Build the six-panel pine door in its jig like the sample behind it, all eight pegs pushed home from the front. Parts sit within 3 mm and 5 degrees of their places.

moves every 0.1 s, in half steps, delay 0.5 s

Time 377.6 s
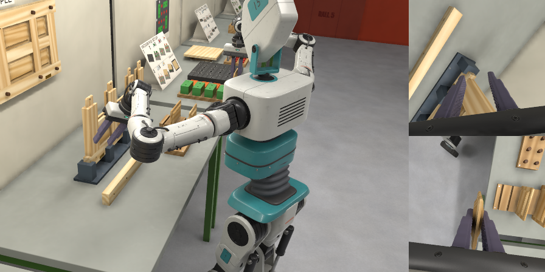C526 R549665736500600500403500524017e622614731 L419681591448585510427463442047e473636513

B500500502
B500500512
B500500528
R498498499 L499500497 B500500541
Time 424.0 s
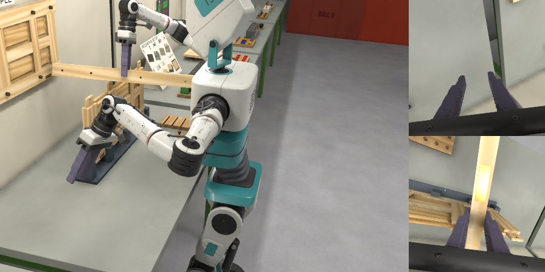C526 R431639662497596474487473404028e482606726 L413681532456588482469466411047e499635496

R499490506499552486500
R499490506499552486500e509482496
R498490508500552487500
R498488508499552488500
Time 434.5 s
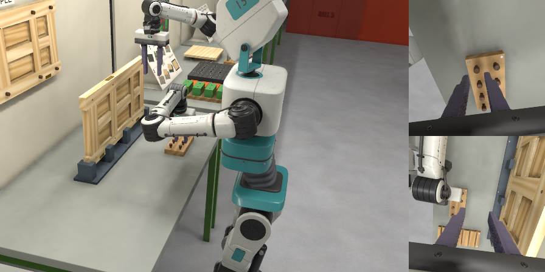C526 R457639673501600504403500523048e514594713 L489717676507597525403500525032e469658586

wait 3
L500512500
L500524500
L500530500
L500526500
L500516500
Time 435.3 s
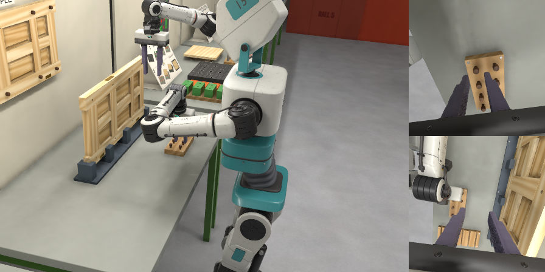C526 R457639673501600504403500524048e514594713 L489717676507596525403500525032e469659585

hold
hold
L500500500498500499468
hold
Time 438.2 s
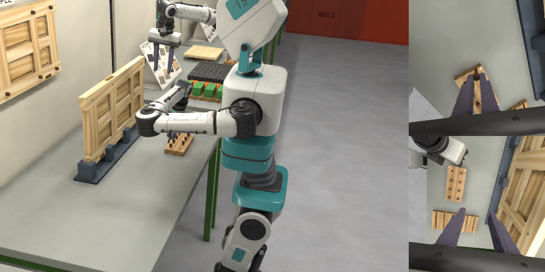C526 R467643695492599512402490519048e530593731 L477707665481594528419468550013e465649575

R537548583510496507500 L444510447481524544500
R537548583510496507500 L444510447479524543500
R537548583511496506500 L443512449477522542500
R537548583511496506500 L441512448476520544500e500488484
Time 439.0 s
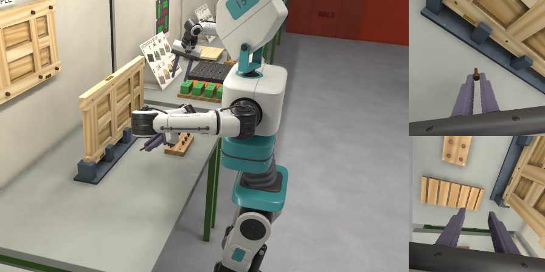C526 R484665735478594526404475508048e563619757 L452710640434569529484449585013e464641556

R528534563511498506500 L430510458469510540500e509552466
R517518536 L430506465471506537500e512566452
R506504510 L436504470474504531500e512550470
L462502486486502518500e507526488
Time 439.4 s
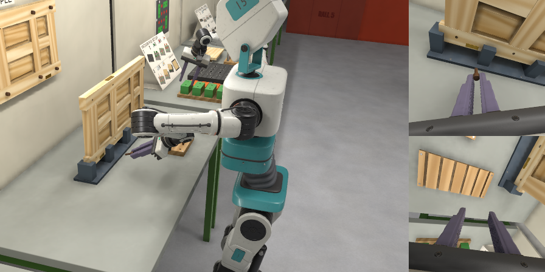C526 R492675753472591532405470502048e580636759 L438713629418550527511467594013e465640554

hold
L500500500500500500500
hold
hold
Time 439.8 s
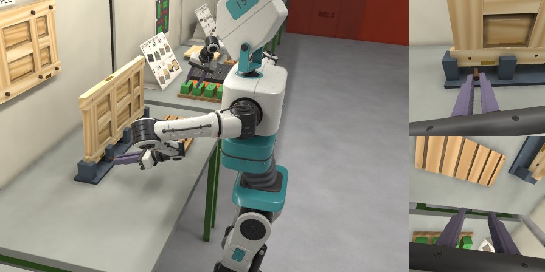C526 R497681764468588536406466499048e588644758 L425714621408532524522492597013e466648549

hold
R498500499
hold
R497500501
hold
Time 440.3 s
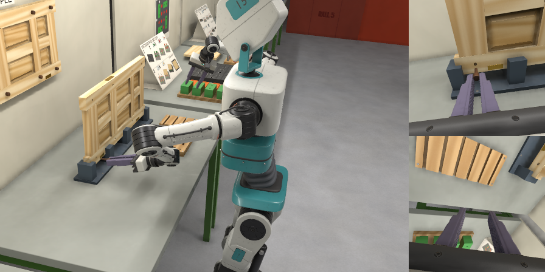C526 R497681764468588536406466499048e588644758 L420715619406526523524500597013e467651547

R500500500
hold
L493500501e503508495
L480500503e506514485
L475500505e506514489
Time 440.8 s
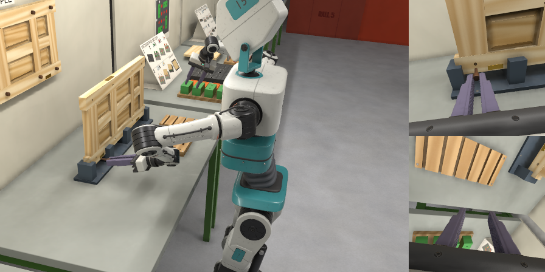C526 R496681764468588536406466499048e588643758 L420715619406526523523500597013e467651547

L477498506e505510491
L482500504e505512491
L485500503e505512491
L484500505e503508495
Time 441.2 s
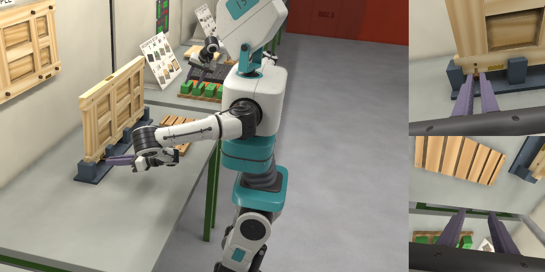C526 R497681764468588536406466499048e588643758 L418715620406526522523500597013e467652546

L481500506
L479500505
L479500505
L482500504
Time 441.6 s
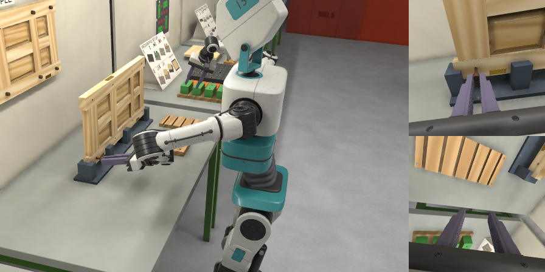C526 R497681764468588536406466499048e588643758 L414715621406526522523500597013e468654544

L486500504
L492500502
hold
hold
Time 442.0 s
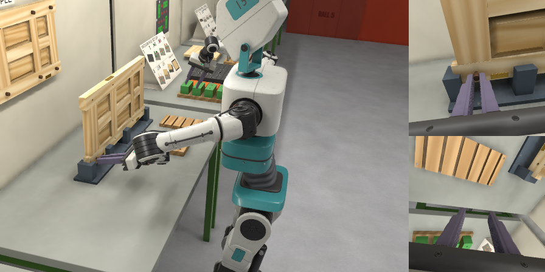C526 R496681764468588536406466499048e588643758 L409715622406526523523500597013e468655544

L495500502499500502510
hold
hold
hold
hold
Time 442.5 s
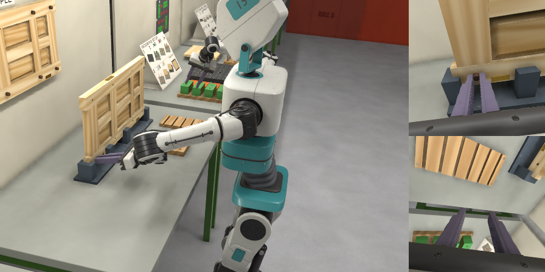C526 R497681764468588536406466499048e588643758 L408715622406527523523500597013e468655545

hold
R508498489502490496500 L510492494501500498500
R522492467504476488500 L537480481505498496500
R532490449505464482500 L550468457513492489500
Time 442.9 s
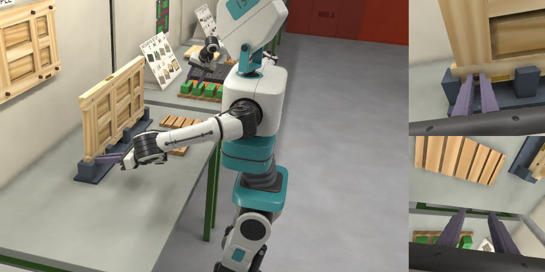C526 R497681764468588536406466499048e588643758 L408715622406526522523501597020e468655545

R531494442504454480500 L537456431521482477500e521462427
R525500441502452479500 L521452414529476470500e533452409
R520506442502452479500 L516454406530474469500e546456406
R514508444503450481500 L515458404529472470500e555460407
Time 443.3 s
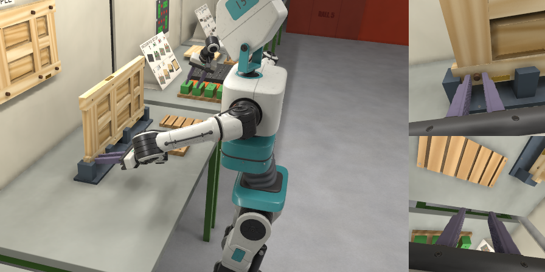C526 R498681762468588535405468494048e588644758 L409713621406527522523500597023e468655544

R511510445502450483500 L514460401529470470500e563462411
R509512446502450483500 L517464400529468472500e569470417
R506514446502450483500e491488504 L517466400528468474500e574474429
R503518447501450485500 L517468400526466473500
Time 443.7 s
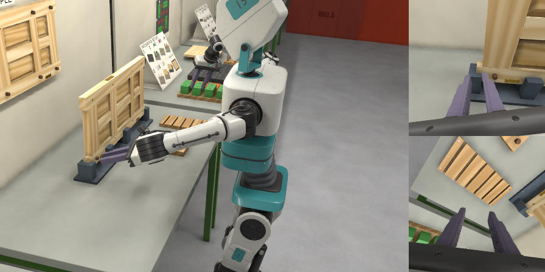C526 R505680748472592527411485456048e589644758 L418703603410542515505476597023e476646524

R501518448500450487500 L517468400525464475500
R499518447499448488500 L519470401522462476500
R499518447499448488500 L523472399521460477500
R496520448500448491484 L525472398521458477500
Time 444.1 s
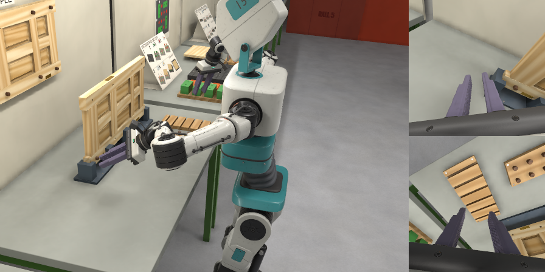C526 R507682737474595520430496429048e587643758 L421695584417556507480459589023e487640509

R495522450499448493500 L527474399519458478500
R492524451499448493500 L531476399516458479500
R492524451498448492500 L536480399515456481500
R491524450497448494500 L540486408514458482500
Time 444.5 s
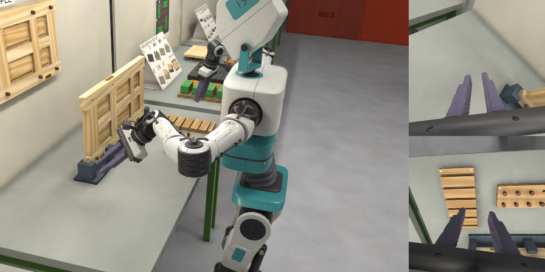C526 R507686726478597511463502407048e583639759 L425689562429570498449451570023e504637497

R490526451496448498500 L544490422510462485500
R489528453496448498500 L536496445506472489500
R487528452496448498500e459476496 L518498475
R484528453496448500500
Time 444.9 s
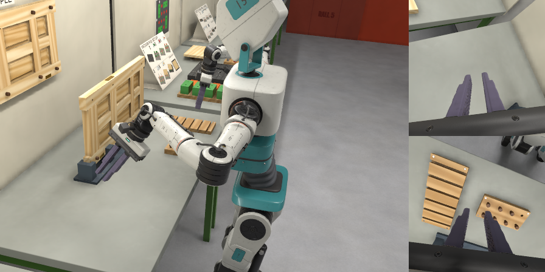C526 R506691714481598503502503400032e577634760 L432683539443582488423452542023e518638491

R482530457495448502500
R482534457495448502500
R478536456494448503500
R475538457494448503500
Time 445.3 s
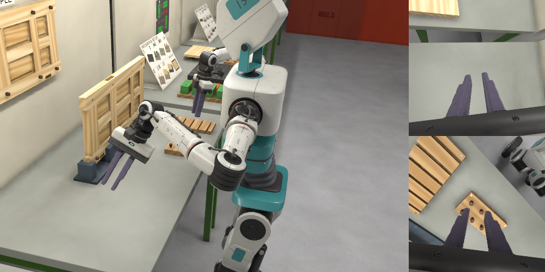C526 R503697703485599494542501409032e569630760 L441681525454587483411457518023e526640489

R473540461494448506500
R471542466494450508500e450502487
R469542472494456506500
R475532482495470504500
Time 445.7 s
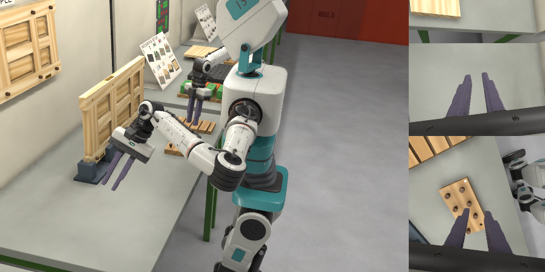C526 R499706692490598484577498437032e555626758 L441681525455587482411458519023e526641489

R489514492496488503500
hold
hold
hold
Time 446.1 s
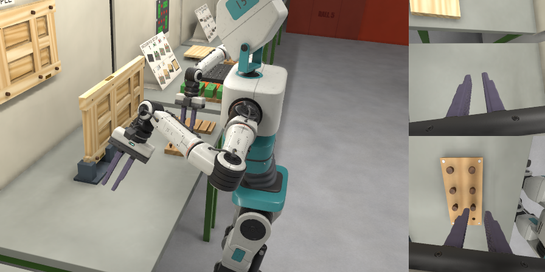C526 R493714685493597477594499466032e546626756 L441681525455587482411458519023e526640489

R499512502
R500524500
R500530500
R500526500
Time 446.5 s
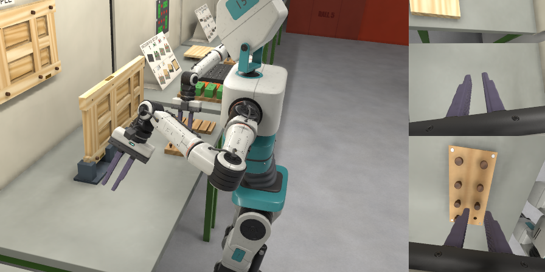C526 R491717684494597475597500475032e542627754 L441681525455587482411458519023e526640489

R500516500
hold
hold
R500498500500500500468
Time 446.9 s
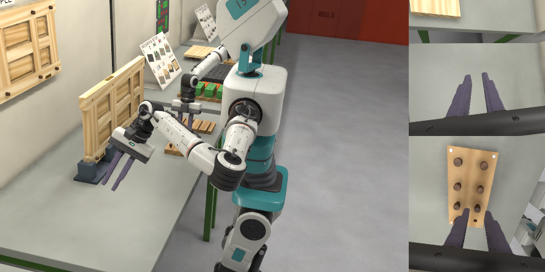C526 R491720684494597475597500475032e541628754 L441681525455587482411458519023e526640489

hold
hold
hold
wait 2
R500498500
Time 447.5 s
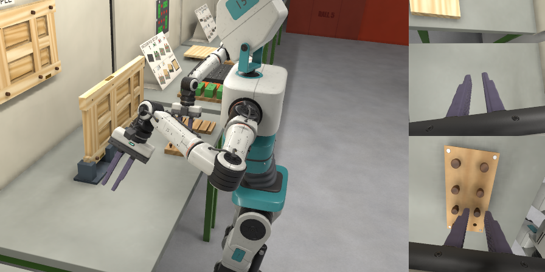C526 R491723684494597475597500475032e540630754 L441681525455587482411458519023e526640489

R500480500
R500460500
R500450500
R500452500500500500500e514478503
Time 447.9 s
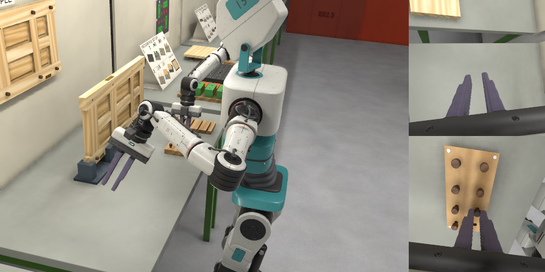C526 R491723684494597475597500475013e540630754 L441681525455587482411458519023e526640489

R500470500
hold
hold
hold
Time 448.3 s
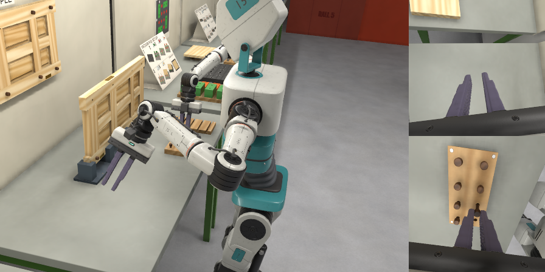C526 R491717684494597475597500475013e542628754 L441681525455587482411458519023e526640489

R485488494506488514500
R470476488512476529500
R461476484515470535500
R458484482517468536500
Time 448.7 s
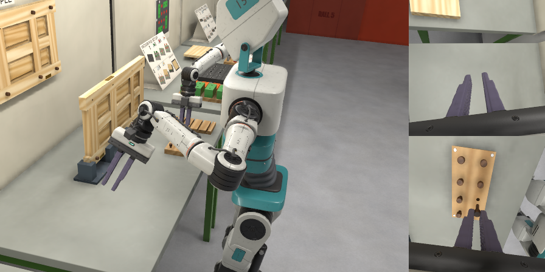C526 R491711684494597475597500475013e543625755 L441681525455587482411458519023e526640489

R456494481521466536500
R456498481523468537500e462486477
R457502479526468537500
R455504478529470534500
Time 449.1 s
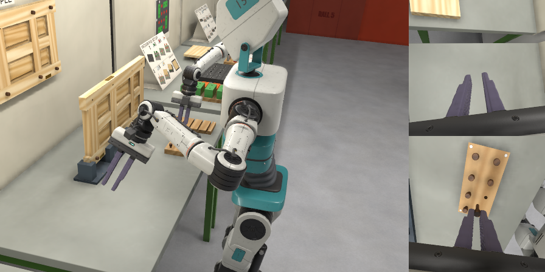C526 R487708682483596479598515487013e543624754 L441681525455587482411458519023e526640489

R454506480530470532500
R451506481532470533500
R453508482535472532500
R451510481538476531500
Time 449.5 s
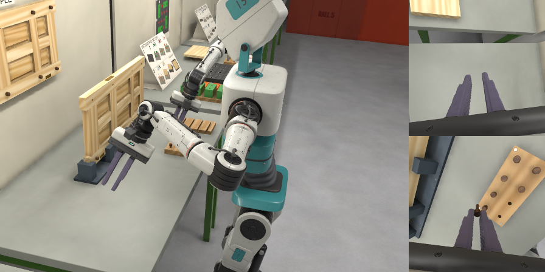C526 R477707678460591488590541516013e536621750 L441681525455587482411458519023e526640489

R450510480539476530500
R450510480539478528500
R450510483542480527500
R449510482545480526500e449544434
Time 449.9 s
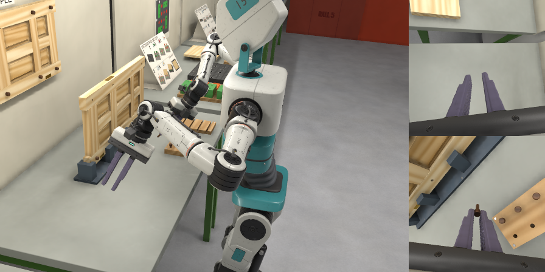C526 R466709673438579499568554550013e519622740 L441681525455587482411458519023e526640489

R446510482546482525500e462566448
R445510484546486525500e469570452
R440510486547488523500e472560446 Le500502500
R436508488547490523500e478550447
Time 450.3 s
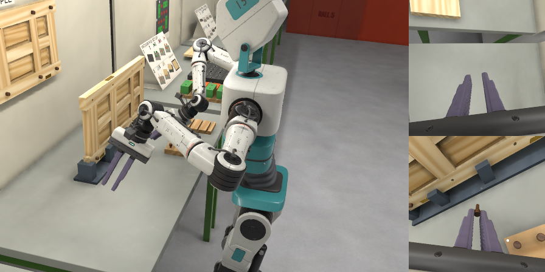C526 R456711669424565507548548573013e508626729 L441681525455587482411458519023e526640489

R437506491544492519500e488552459
R444504495537494515500e495548475
R464502499520498509500e499530488
hold
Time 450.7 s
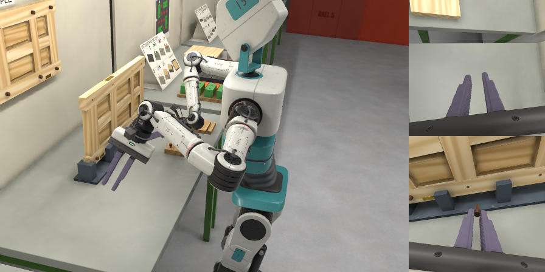C526 R444713665412545517531526591013e499637716 L441681525455587482411458519023e526641489

hold
R502500501500498500500
hold
hold
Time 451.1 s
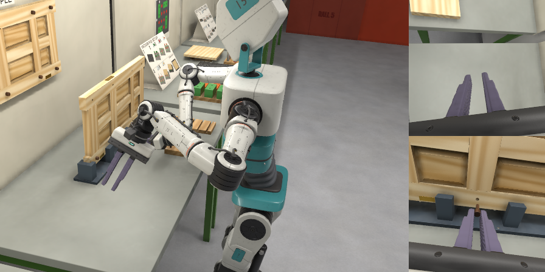C526 R431715663406526523524501597013e496649706 L441681525455587482411458519023e526640489

R486500504e504508509
R476502507e508516515
R475502509e507512513
R481500506e503504506
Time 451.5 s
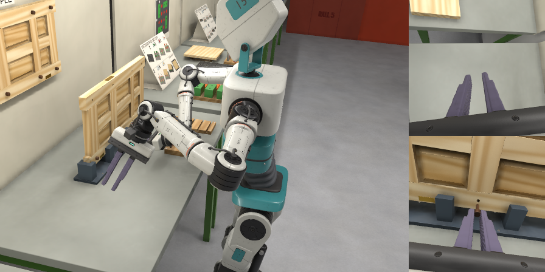C526 R430714663406526523524500597013e496650706 L441681525455587482411458519023e526640489

R485500503
R485500503
R481500506
R478500507
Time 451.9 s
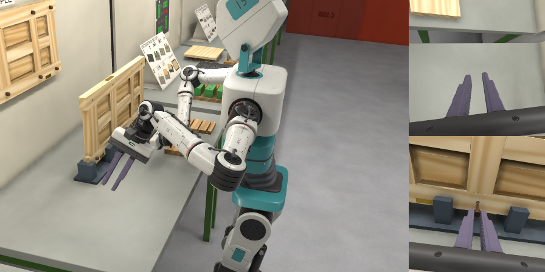C526 R427715664406526523524500597013e497652708 L441681525455587482411458519023e526640489

R479500505
R481500506
R485500503
R489500503
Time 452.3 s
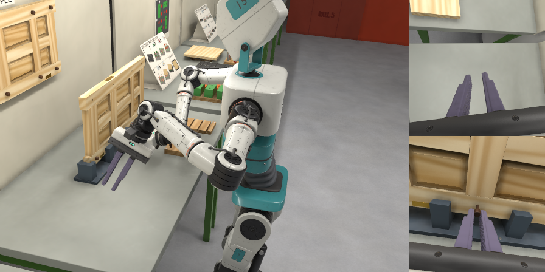C526 R423715665406526523524500597013e497652709 L441681525455587482411458519023e526640489

hold
hold
R495500502500500500510
hold
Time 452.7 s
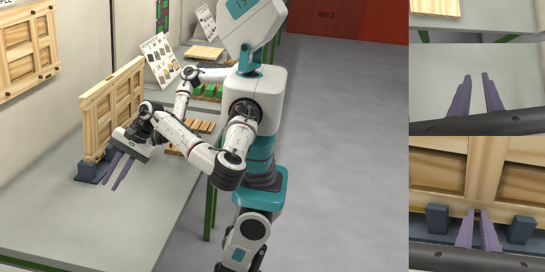C526 R419715666406526523524500597013e497652709 L441681525455587482411458519023e526640489

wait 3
R495502502
R500500500
R530492495496502498500
R564486491489502494500
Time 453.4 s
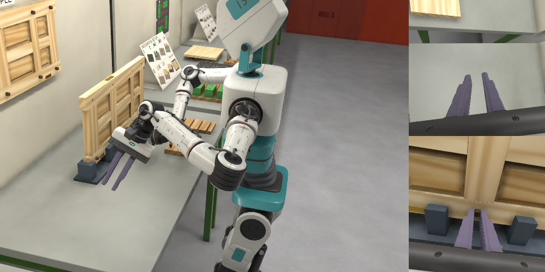C526 R419715666406526523524500597012e497652709 L441681525455587482411458519023e526640489

R580486500474502489500
R578488510459506483500e527478564
R573490516454510480500
R569492519452512479500
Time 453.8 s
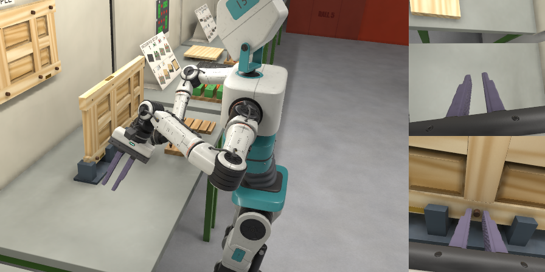C526 R418715666406526523524500597023e497652709 L441681525455587482411458519023e526640489

R565494523452514479500
R561494526453514477500
R558494527456516476500
R557496526457518475500
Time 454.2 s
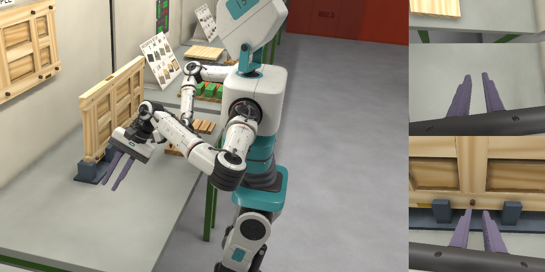C526 R434712666409538519527516595023e501649718 L441681525455587482411458519023e526640489

R557498526461520472500
R554498527462522473508
R554498527463524471500
R553498528464526469509
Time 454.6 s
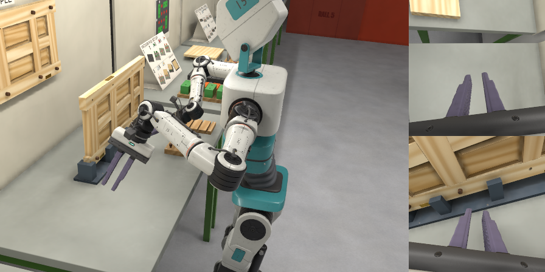C526 R448710671419557510540542581023e512646735 L440681525455587482411458519023e526640489

R551500527467528469500
R551502527467528469500e558482527
R551502527470528468500
R553504528473530465500
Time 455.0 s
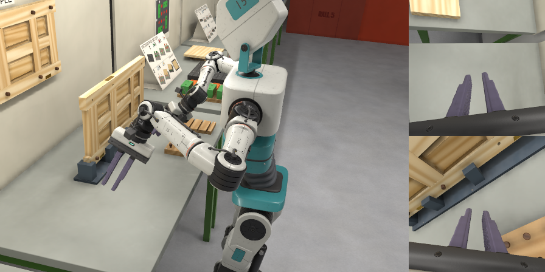C526 R461709677433574501561554558023e526643747 L441681525455587482411458519023e526640489

R551508527476530464500
R549512526476530464500
R549516526479532464500
R548520525481532463500
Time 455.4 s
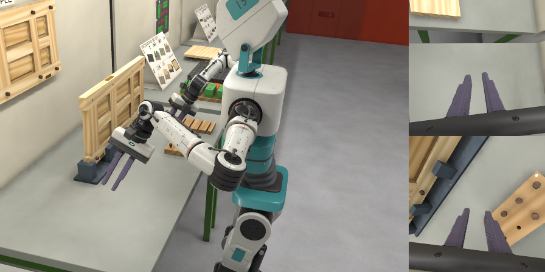C526 R472709683451587492582549529032e540640755 L440681525455587482411458519023e526640489

R543526521487528466500
R536528517490524472500
R519518510495514484500
R505506503498504495500
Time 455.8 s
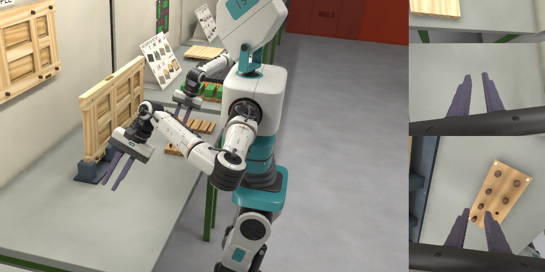C526 R483710689472594482596528500032e551639758 L441681525455587482411458519023e526640489

R500502500
hold
hold
hold
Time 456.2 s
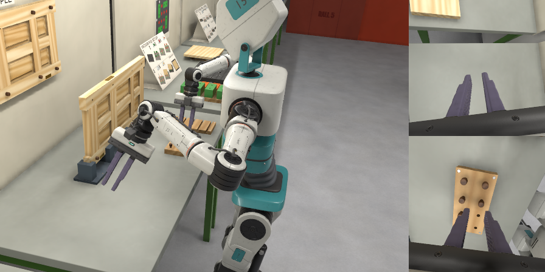C526 R493716694492597475597503477032e555640759 L440681525455587482411458519023e526640489

R500512500
R500524500
R500530500
R500528500
R500516500
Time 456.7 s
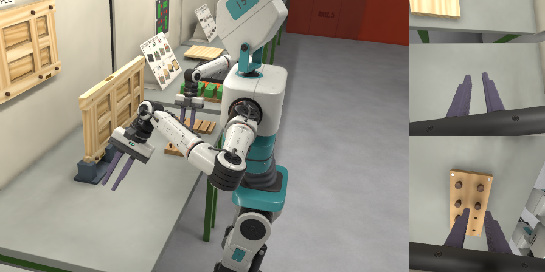C526 R494717695493596475597500475032e555641759 L441681525455587482411458519023e526640489

R500504500
hold
R500500500501500498468
hold
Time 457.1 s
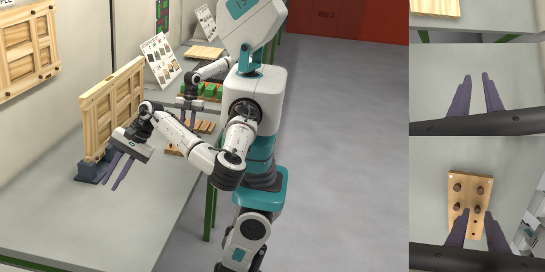C526 R494721695494597475597500475032e555642759 L441681525455587482411458519023e526640489

hold
hold
hold
hold
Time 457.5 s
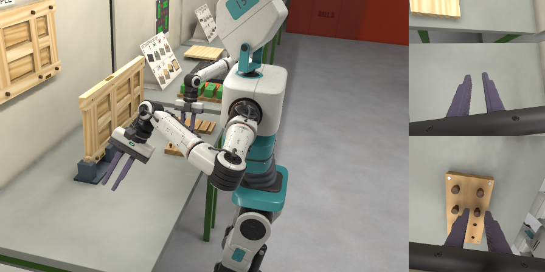C526 R494723694494597475597500475032e555643759 L441681525455587482411458519023e526640489

R500496500
R500480500
R500462500
R500450500
R500450500
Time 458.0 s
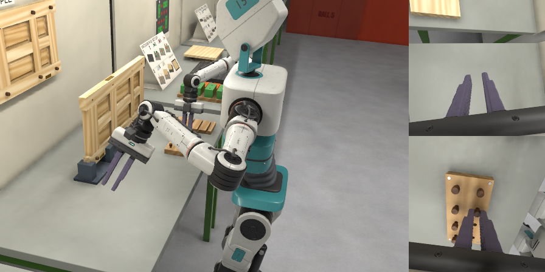C526 R494723694494597475597499475013e554643759 L441681525455587482411458519023e526640489

R501470498
hold
R500500500
hold
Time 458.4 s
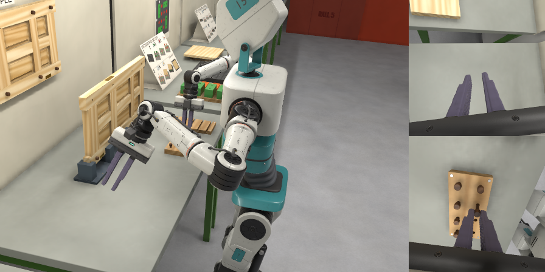C526 R494717695494597475597500475013e555642759 L441681525455587482411458519023e526640489

R499498502501498503500e502492501
R488490505506488514500 Le499502502
R475484509510478528500
R467484512513472534500
R462488511519468537500
